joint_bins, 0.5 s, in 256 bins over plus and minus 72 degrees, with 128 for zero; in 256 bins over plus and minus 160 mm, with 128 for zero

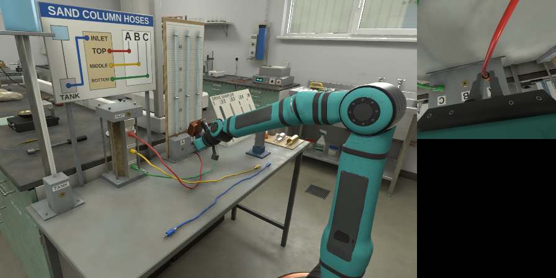R joints 10 -2 119 29 16 -34, 757 -97 888, 77 -1 -64, 1 100 0, 15. Base. Camera 26 725 1371, 57 -74 -36, -78 -62 4

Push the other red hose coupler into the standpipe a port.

127 130 127 133 125 124 0 128 128 128
